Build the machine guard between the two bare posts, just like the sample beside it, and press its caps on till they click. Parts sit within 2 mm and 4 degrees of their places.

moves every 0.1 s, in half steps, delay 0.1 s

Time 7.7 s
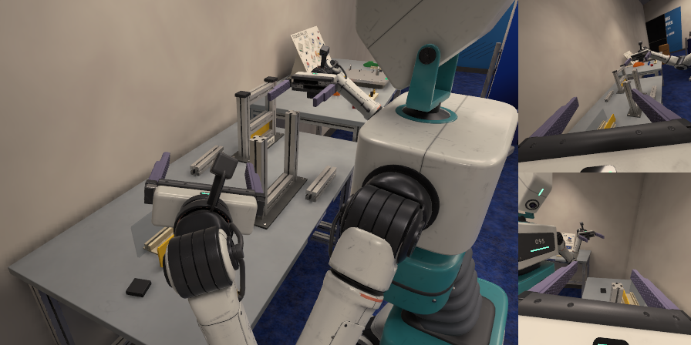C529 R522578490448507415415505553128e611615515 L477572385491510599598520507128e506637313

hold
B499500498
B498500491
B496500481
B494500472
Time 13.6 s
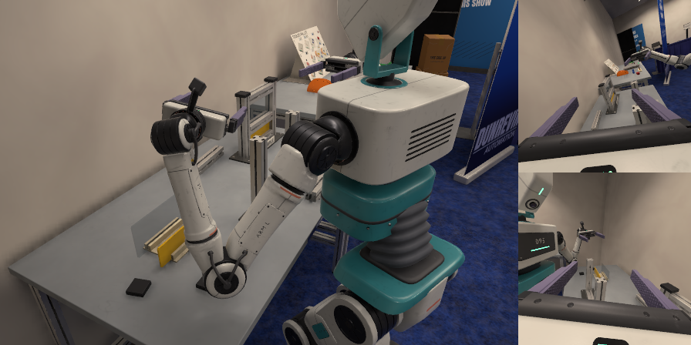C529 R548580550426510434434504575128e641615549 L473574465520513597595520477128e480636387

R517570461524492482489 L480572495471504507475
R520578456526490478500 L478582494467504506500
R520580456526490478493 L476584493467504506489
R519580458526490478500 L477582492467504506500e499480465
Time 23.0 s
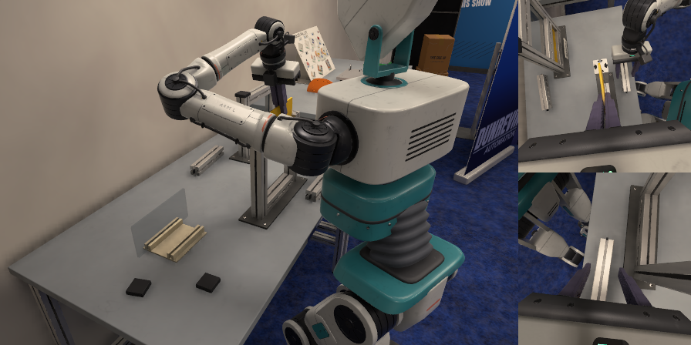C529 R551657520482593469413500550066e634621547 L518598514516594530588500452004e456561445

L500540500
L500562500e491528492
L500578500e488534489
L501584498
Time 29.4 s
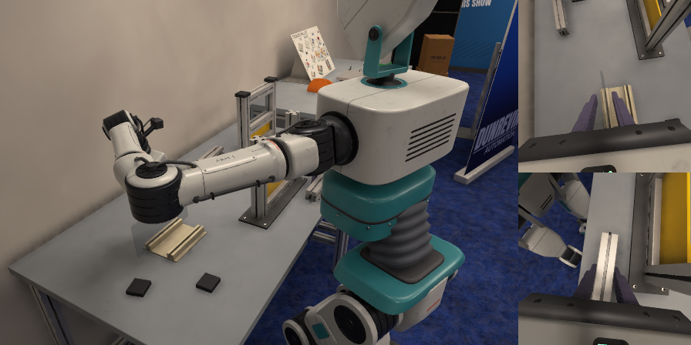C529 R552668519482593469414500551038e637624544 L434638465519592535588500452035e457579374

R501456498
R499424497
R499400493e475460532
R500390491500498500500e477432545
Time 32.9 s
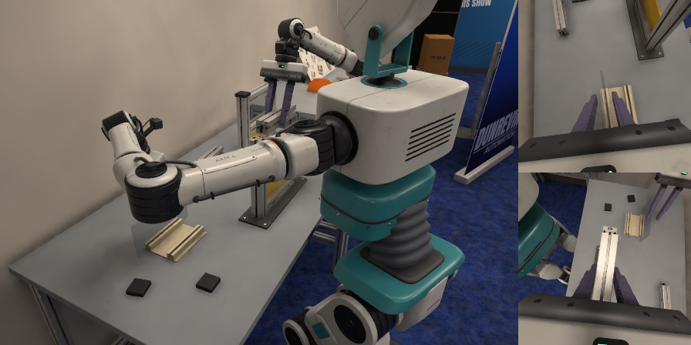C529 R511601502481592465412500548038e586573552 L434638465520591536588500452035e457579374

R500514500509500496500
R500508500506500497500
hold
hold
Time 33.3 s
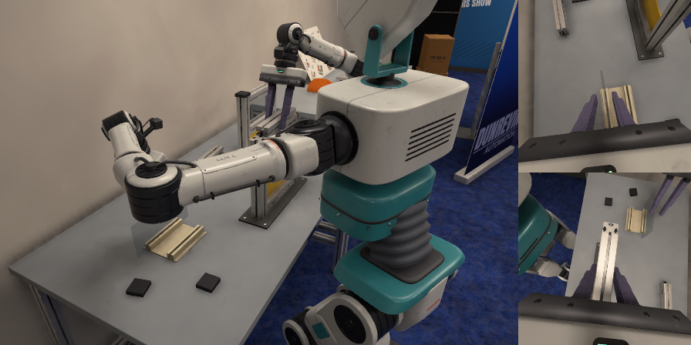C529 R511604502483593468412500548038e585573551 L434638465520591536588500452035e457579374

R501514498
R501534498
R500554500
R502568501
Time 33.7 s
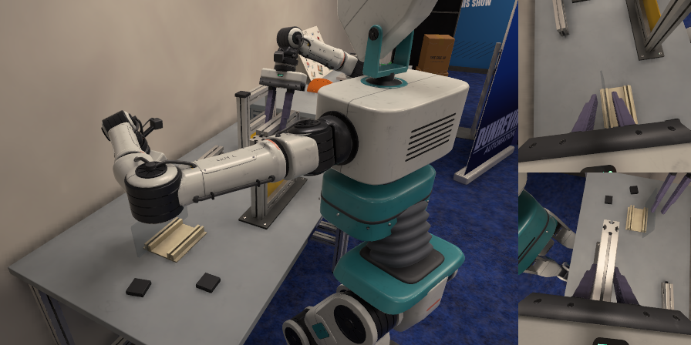C529 R511608502482593468412500548038e585575552 L434638465520591536588500452035e457579374

R500576500
R500576500
R500574500
R502574501
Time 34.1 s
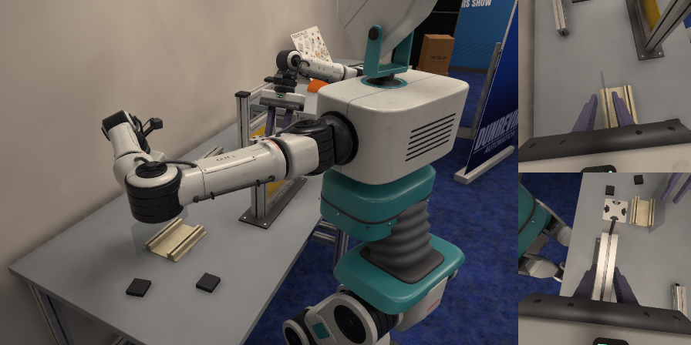C529 R511624502483593468412500548038e588584553 L434638465520591536588500452035e457579374

R502568501
R500560500
R501542498
R501526498
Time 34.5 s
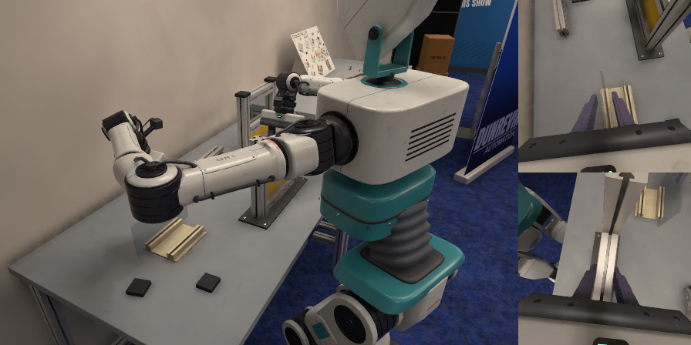C529 R511640502483593468412500548038e590592553 L434638465520591536588500452035e457579374

R502518501
R502514501
hold
hold
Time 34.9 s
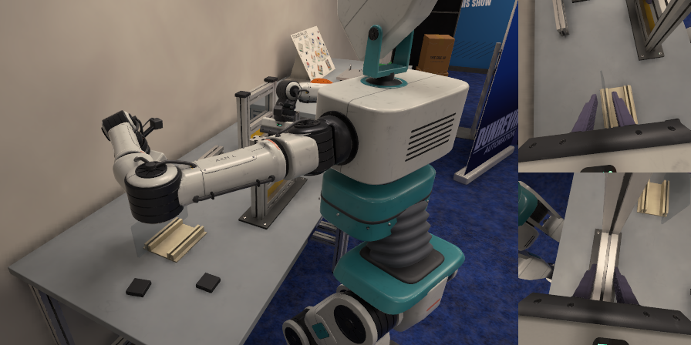C529 R511645502482593468412500548038e591595552 L434638465520591536588500452035e457579374

hold
R501504498500498500522
hold
hold
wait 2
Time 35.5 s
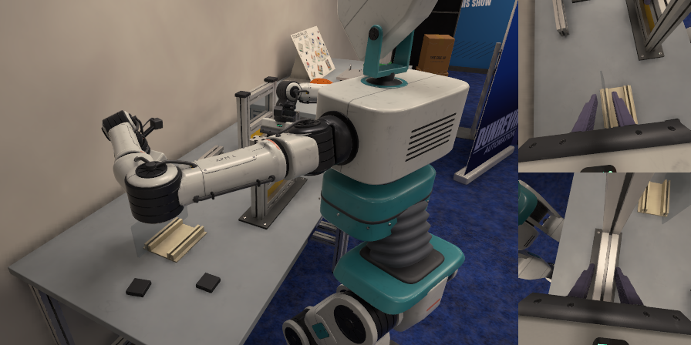C529 R511645501483593468412500548060e591595552 L434638465520591536588500452035e457579374

hold
R499490502 L502508501
R499472502 L501522503
R501452503 L501536503
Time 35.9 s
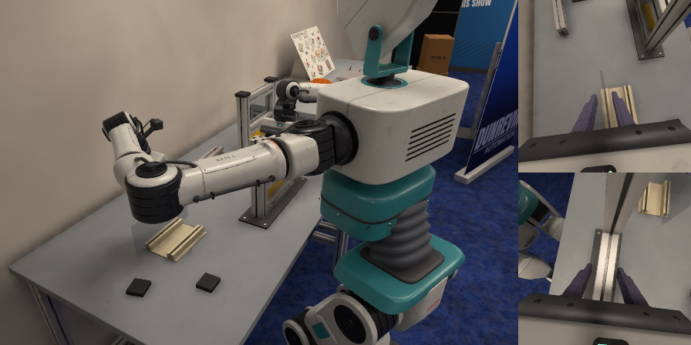C529 R511643502483593468412500547060e590594553 L434641465520591536588500452035e457579375

R502434504 L501544503
R509422517 L499540502
R517416535 L500532500
R526418547 L501520498
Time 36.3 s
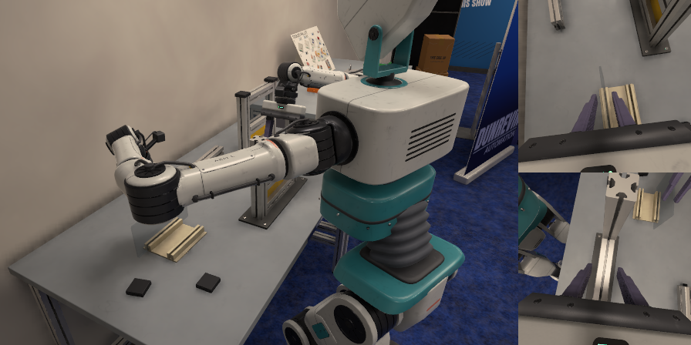C529 R512629504482593469412499547060e590588554 L434648465520591536588500452035e456580375

R529418551
R528418552 L500500500
R526420551
R528422552
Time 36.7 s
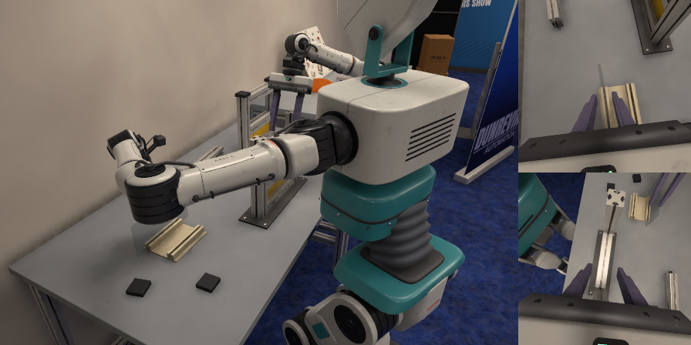C529 R518611516482593468412499547060e596579557 L434650465520591536588500452035e456580375

R529422555e525450505
R532432562e536440505
R537450574e544442504
R543470582e553458504
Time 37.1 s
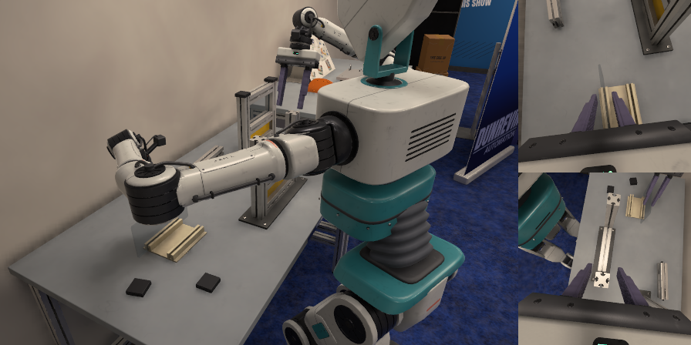C529 R525595529483593468412500547060e602568558 L434650465520591536588500452035e456580375

R548484587e553474504
R548494587e544486504
R549502585e543484501
R543504570e534488501
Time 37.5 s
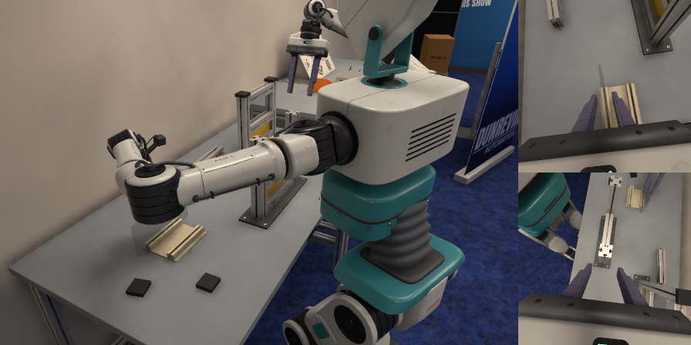C529 R535592547483593468412500547060e613562559 L434650465520591536588500452035e456580375

R530502552
R517504530501502498500
hold
hold
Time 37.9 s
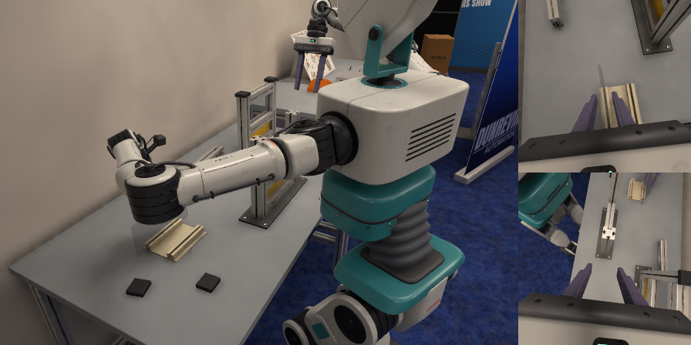C529 R541593557483593468412500548060e618561559 L434650465520591536588500452035e456580375

hold
R500498500
L500500500500500500465
R500500500
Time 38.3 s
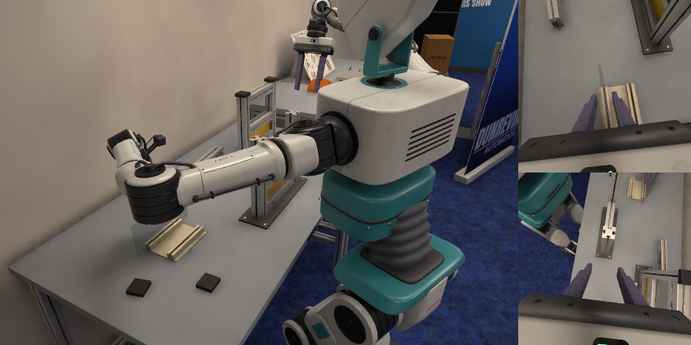C529 R541592557483593468412500548060e618561559 L434650465520591536588500452035e456580375

hold
hold
hold
hold
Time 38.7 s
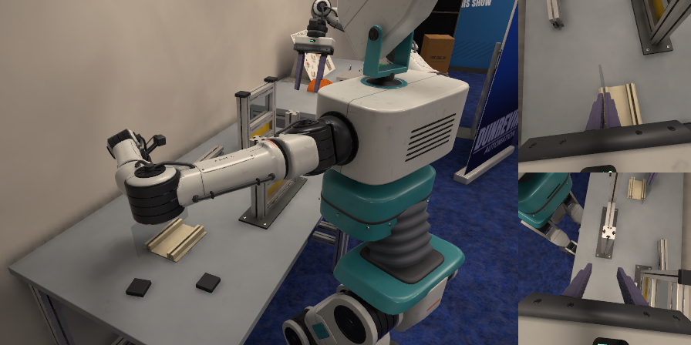C529 R541592557483593468412500548060e618561559 L434650465520591536588500452004e456580375

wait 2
L500482500
L502460501
L512436507
L525422517
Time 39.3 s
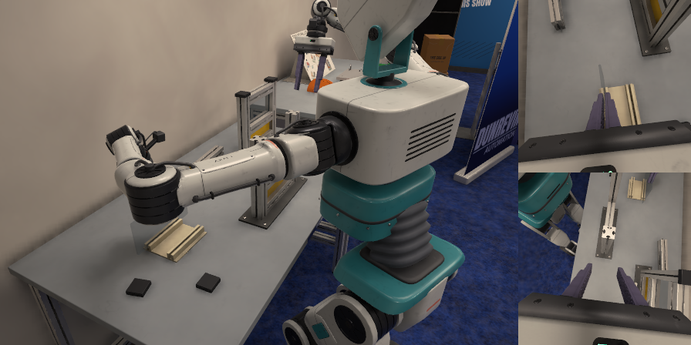C529 R541592557483593468412500548060e618561559 L434646465519591536588500452004e456580375

L540420527
L555424536
L563428538
Re500500500 L567430540e486488529
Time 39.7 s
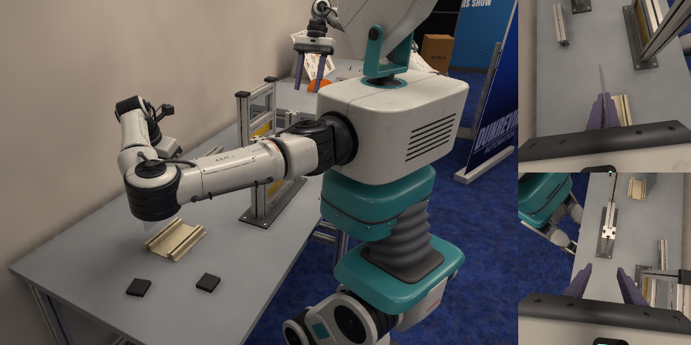C529 R541592557483593468412500548060e618561559 L444627472519591536588500453004e455578378

L566430542
L566430542
L567432540
L567432540
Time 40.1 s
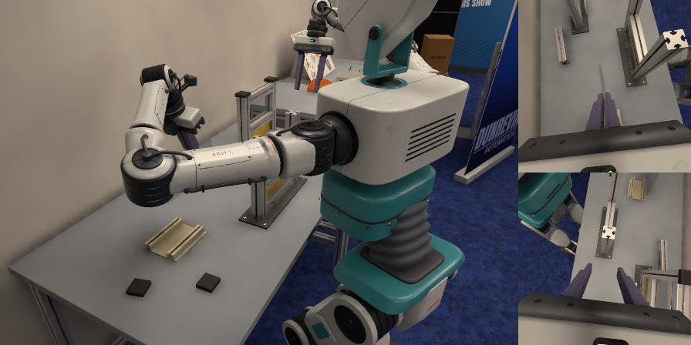C529 R541592557483593468412500548060e618561559 L459612481519591536588500453004e451575388

L569432541
L570434542
L570436542
L572438543e496460571
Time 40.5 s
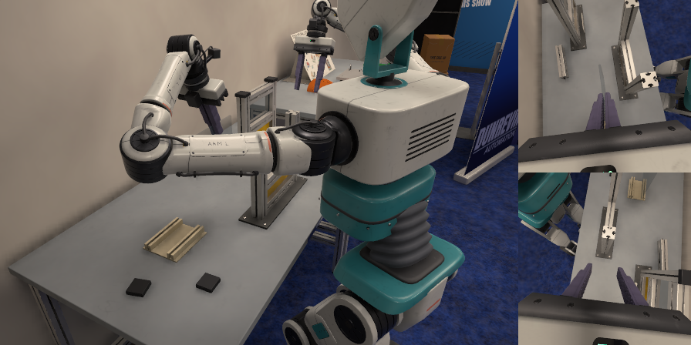C529 R541592557483593468412500548060e618561559 L472599489519591535588500453004e448572399

L574440544
L576442545
L578446544
L581452544
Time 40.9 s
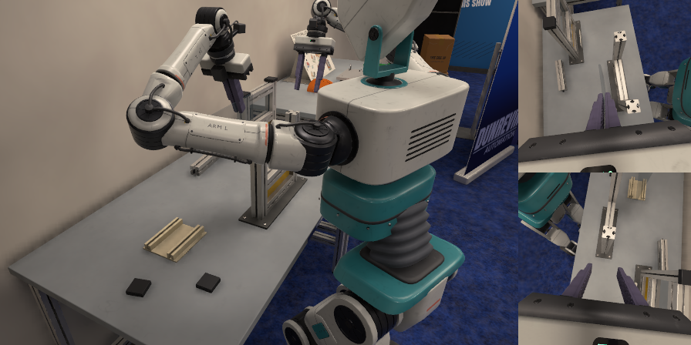C529 R541592557483593468412500548060e618561559 L488586498519592535588500452004e448563416

L585460546
L586470547
L582482542
L572496536e529472551
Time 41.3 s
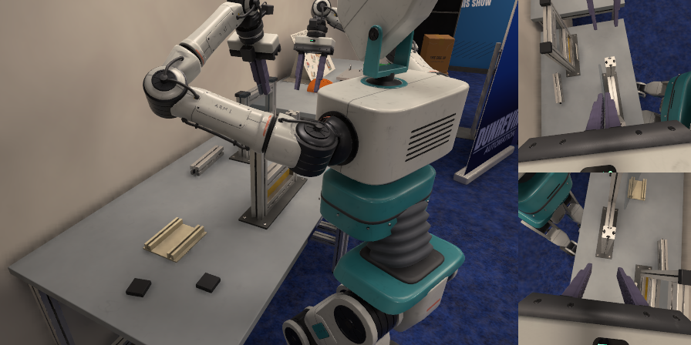C529 R541592557483593468412500548060e618561559 L507577508519592535588500452004e454553433

L546512524
L519524511
L505518503
hold
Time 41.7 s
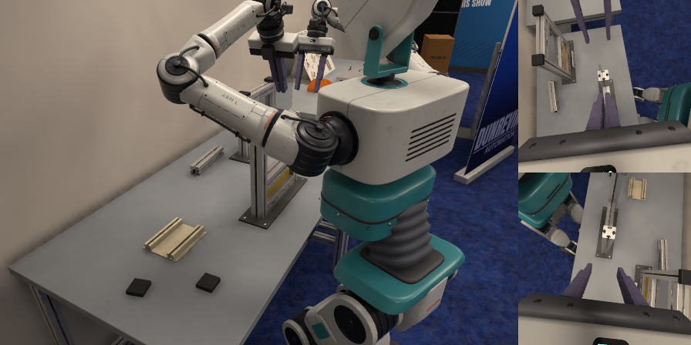C529 R541592557483593468412500548060e618561559 L517579514519591536588500452004e458551441

hold
hold
L498500499
hold
hold
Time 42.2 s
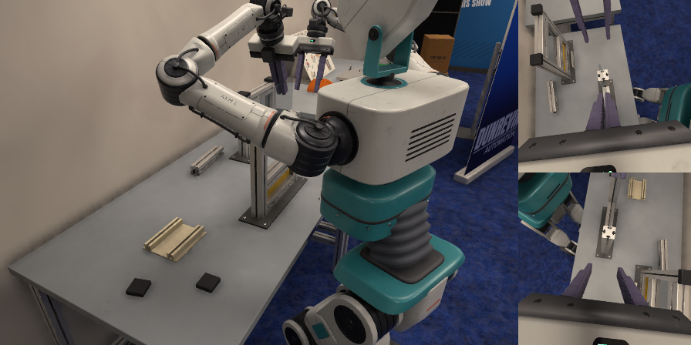C529 R541592557483593468412500548060e618561559 L517580514520591536588500452004e457551441

hold
L500508500
L500516500
L500520500
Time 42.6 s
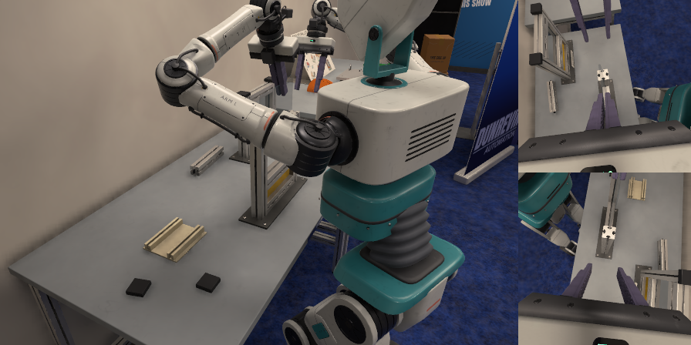C529 R541592557483593468412500548060e618561559 L517581514520591536588500452004e457551441

L500520500
L500518500
L500516500
hold
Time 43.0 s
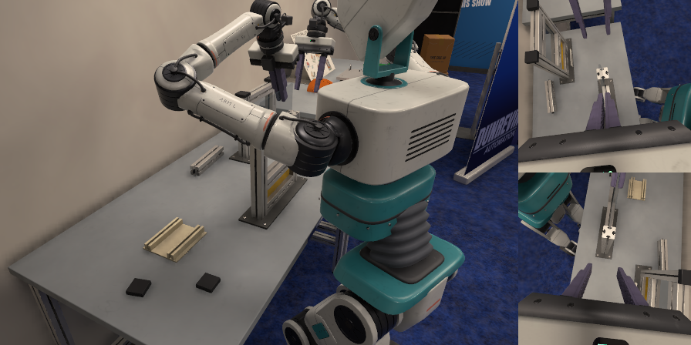C529 R541592557483593468412500548060e618561559 L518586514520591536588500452004e456554440

hold
hold
L500518500
L500538500
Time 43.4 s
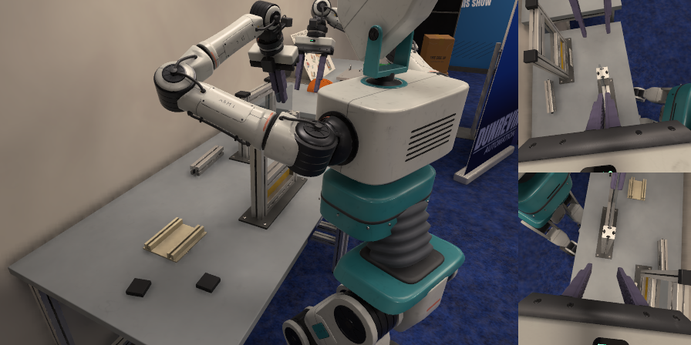C529 R541592557483593468412500548060e618561559 L518587514520591536588500452004e456554440

L498558499
L500572500
L501582498499500502500
L500580500
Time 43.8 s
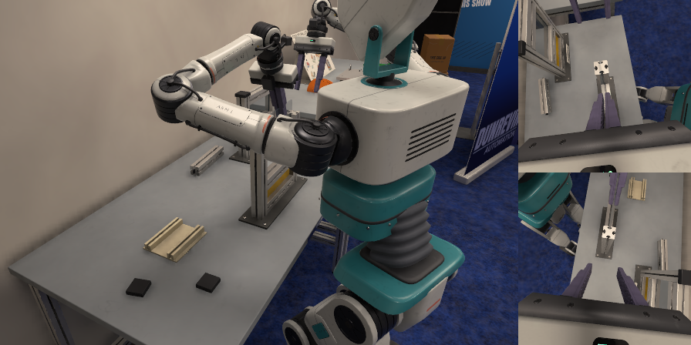C529 R541592557483593468412500548060e618561559 L517601514519591536588500452004e454560439

L498574499
L498568499
L500550500e494522494
L500532500e495506493
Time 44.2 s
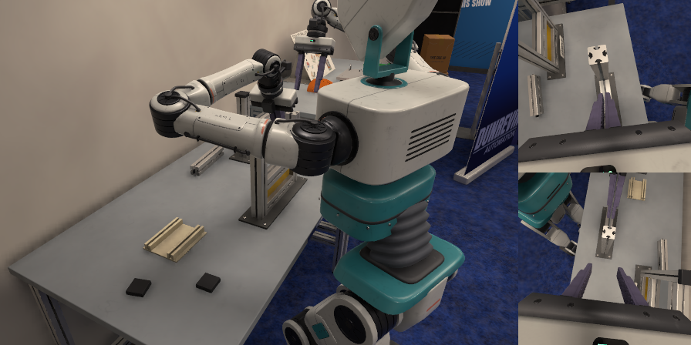C529 R541592557483593468412500548060e618561559 L517617514519592536588500452004e452569438

L500520500500500500500e498506496
L500514500
L501508498
hold
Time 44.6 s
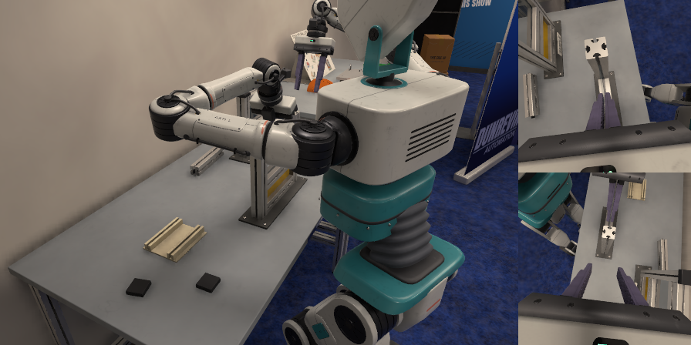C529 R541592557483593468412500548060e618561559 L518621514519591536588500452004e451571438

hold
hold
L500504500500500500523
hold
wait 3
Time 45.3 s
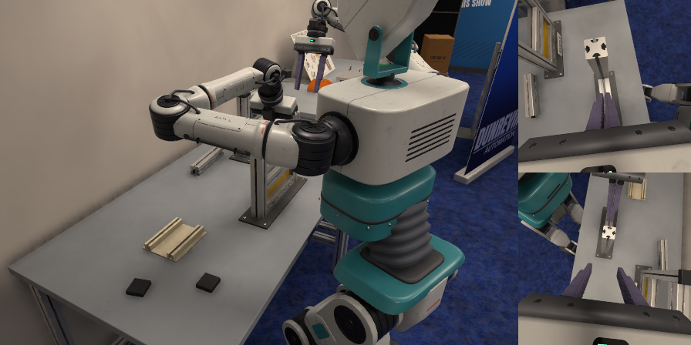C529 R541592557483593468412500548060e618561559 L518621514519591536588501452004e451571438

hold
L500488500
L500470500
L496448502
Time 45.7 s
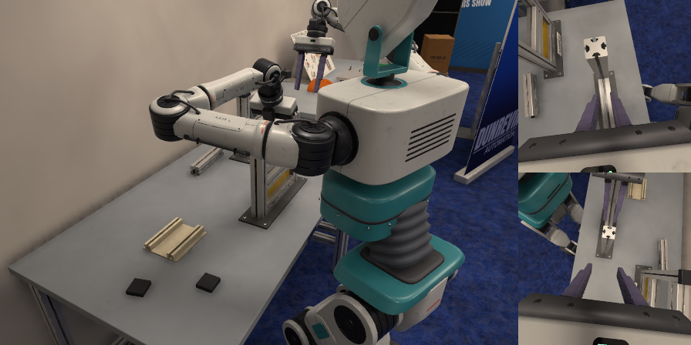C529 R541592557483593468412500548060e618561559 L517620514519591536588500452027e451570438

L488428509
L467440525503500502506
L439474546506498501500
L425514556508498502511
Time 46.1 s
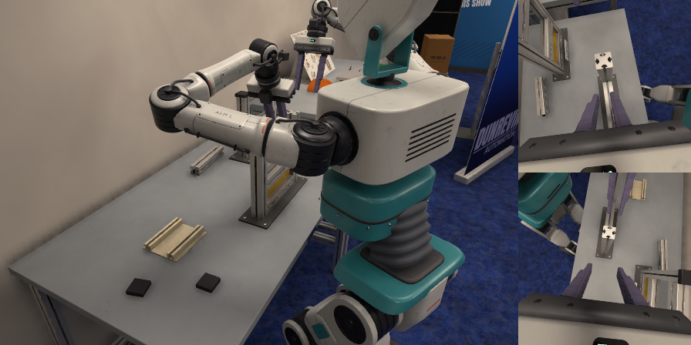C529 R541592557483593468412500548060e618561559 L513607518518591538588502452027e452566438

L425546556510498503500
L432566556511498504509
L435576553512496502500e494538490
L438578552512496502505
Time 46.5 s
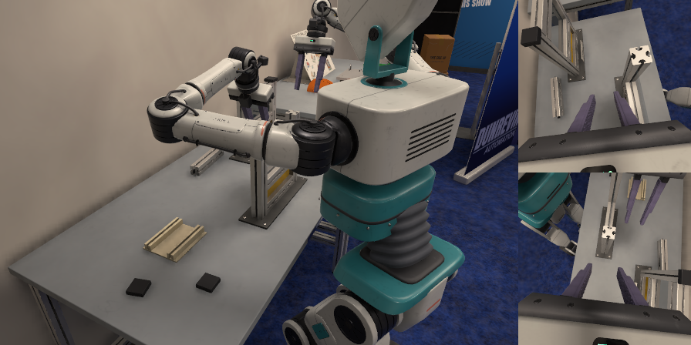C529 R541592557483593468412500548060e618561559 L497617530516588544589506454044e450574435

L438576552511498504500
L437572554510498503505
L434566559510498503500
L431562562510498503504
